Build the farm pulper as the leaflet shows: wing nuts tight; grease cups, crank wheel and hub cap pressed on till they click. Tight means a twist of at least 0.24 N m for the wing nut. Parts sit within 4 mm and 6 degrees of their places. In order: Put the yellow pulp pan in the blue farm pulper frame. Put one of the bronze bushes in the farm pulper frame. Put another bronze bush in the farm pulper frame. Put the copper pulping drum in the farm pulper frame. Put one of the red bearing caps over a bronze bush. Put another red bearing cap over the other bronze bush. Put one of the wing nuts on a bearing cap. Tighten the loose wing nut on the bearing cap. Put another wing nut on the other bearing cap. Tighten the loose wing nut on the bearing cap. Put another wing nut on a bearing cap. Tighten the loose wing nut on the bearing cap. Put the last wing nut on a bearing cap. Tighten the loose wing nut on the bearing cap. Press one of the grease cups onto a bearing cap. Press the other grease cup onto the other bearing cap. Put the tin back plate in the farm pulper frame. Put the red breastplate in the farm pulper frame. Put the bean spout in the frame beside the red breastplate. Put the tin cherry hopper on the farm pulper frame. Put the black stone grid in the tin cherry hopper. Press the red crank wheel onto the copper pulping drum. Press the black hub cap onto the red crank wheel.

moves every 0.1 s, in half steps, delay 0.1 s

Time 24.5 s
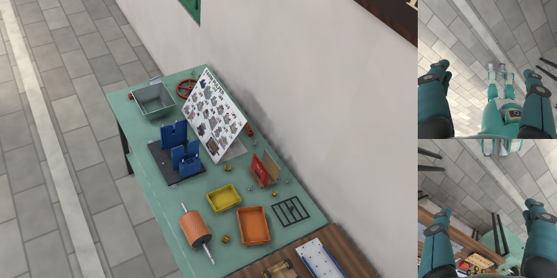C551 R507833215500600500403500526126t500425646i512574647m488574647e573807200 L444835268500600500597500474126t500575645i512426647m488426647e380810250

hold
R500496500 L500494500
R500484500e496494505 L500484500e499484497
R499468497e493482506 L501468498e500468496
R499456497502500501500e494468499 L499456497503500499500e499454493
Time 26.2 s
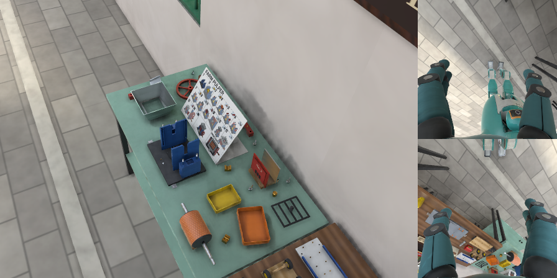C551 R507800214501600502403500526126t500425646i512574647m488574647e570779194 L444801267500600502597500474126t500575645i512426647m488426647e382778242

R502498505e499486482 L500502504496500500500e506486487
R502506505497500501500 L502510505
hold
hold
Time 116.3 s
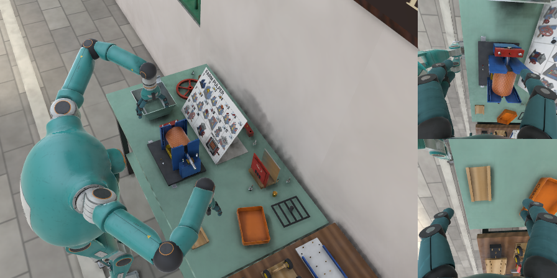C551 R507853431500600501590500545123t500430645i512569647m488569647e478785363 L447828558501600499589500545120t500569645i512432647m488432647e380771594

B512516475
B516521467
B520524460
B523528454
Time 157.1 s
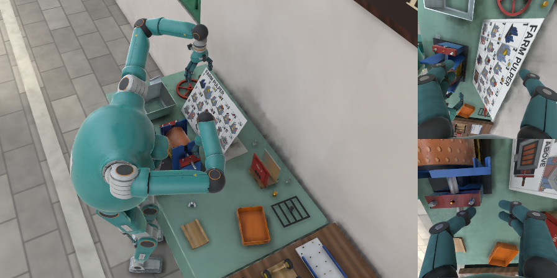C551 R507858518500600501589500545040t500471645i512528646m488528646e515802443 L500809601500600500579500561116t500567645i512434646m488434646e434768632

R498500499
hold
hold
R491500505
R482502510
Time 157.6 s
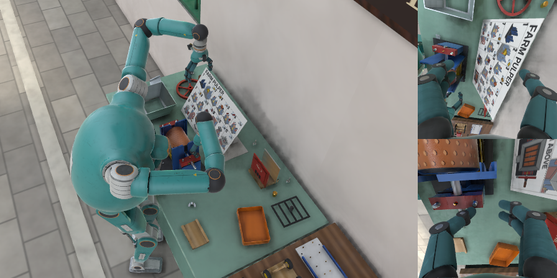C551 R505858518500600500589500545040t500471645i512528646m488528646e515802444 L500809601500600500579500561116t500567645i512434646m488434646e434768632

R479502517
R484502526
R496500529
R506500527
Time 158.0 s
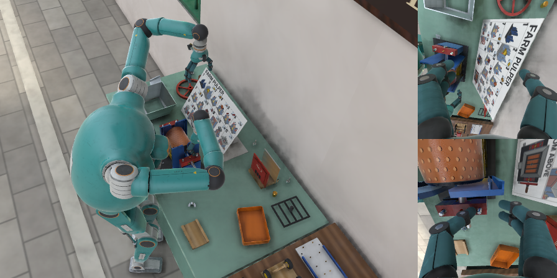C551 R502858522500600500589500545040t500471645i512528646m488528646e514802448 L500809601500600500579500561116t500567645i512434646m488434646e434768632

R512500523
R516502518
R519502511
R520502505
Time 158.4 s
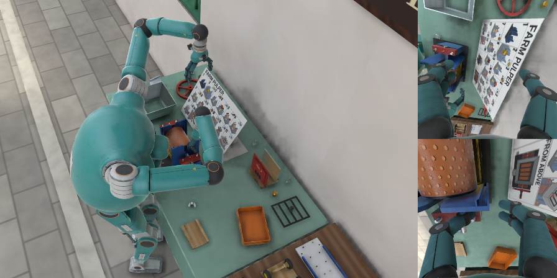C551 R504859527499600500589500545040t500471645i512528646m488528646e514802452 L500809601500600500579500561116t500567645i512434646m488434646e434768632

R515500500
R510500498
R505500498
hold
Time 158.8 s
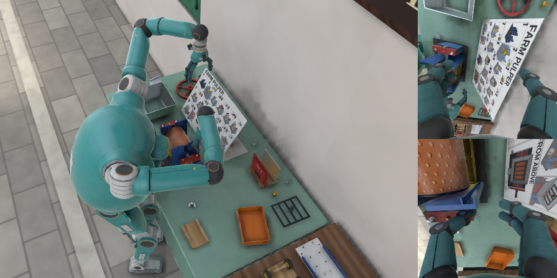C551 R507859527500600500589500545040t500471645i512528646m488528646e514802452 L500809601500600500579500561116t500567645i512434646m488434646e434768632

R502500501
hold
hold
R503498497
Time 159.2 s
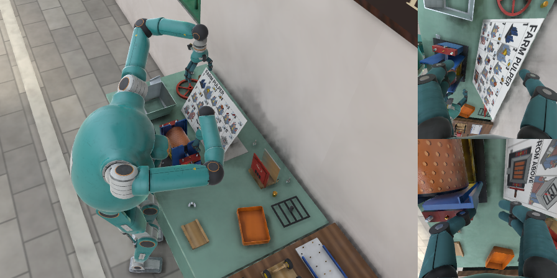C551 R508859527500600500589500545040t500471645i512528646m488528646e514802452 L500809601500600500579500561116t500567645i512434646m488434646e434768632

R510500493
hold
hold
hold
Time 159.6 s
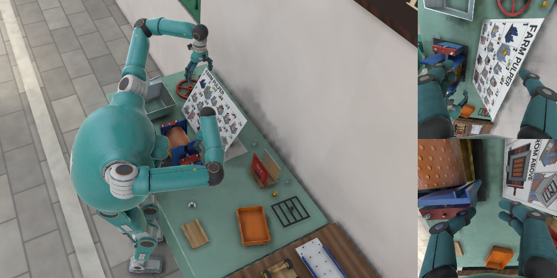C551 R509859526500600500589500545040t500471645i512528646m488528646e514802451 L500809601500600500579500561116t500567645i512434646m488434646e434768632

R497478501t500495500i500505500m500505500
R495458502t500487500i500513500m500513500
R497450501t500479500i500521500m500521500
R500458496t500474500i500526500m500526500
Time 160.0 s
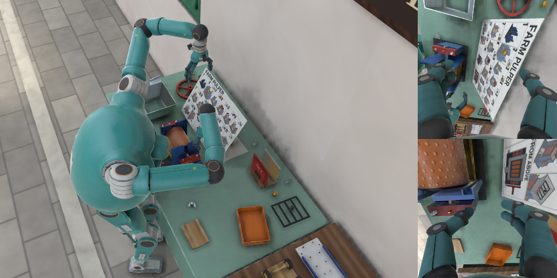C551 R508853526500600501589500545054t500464645i512535646m488535646e514800452 L500809601500600500579500561116t500567645i512434646m488434646e434768632

R502484466i500520500
R504514434e508504433
R505534406500504500500
R505538397500510500500
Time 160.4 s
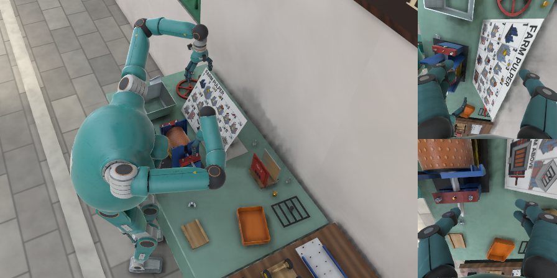C551 R509852517500600501589500545098t500442645i512557647m488557646e515798445 L500809601500600500579500561116t500567645i512434646m488434646e434768632

R502544398499526502500
R501546404497542501500
R504554423498548499500
R509564445500548500500
